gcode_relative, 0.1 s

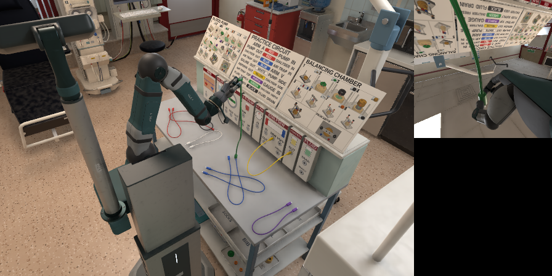R 71 -496 1429, -45 -50 74, 72 -69 -3, 5, tips 20 32 107, 19 59 108, 7 45 62. Base. Camera -735 208 1978, 65 -42 -64, -55 -84 0

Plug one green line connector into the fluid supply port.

G91 G1 X0.0 Y0.0 Z0.0 A0.0 B0.0 C0.0 S0.0
M100 (base) -16.1 0.0 -0.1
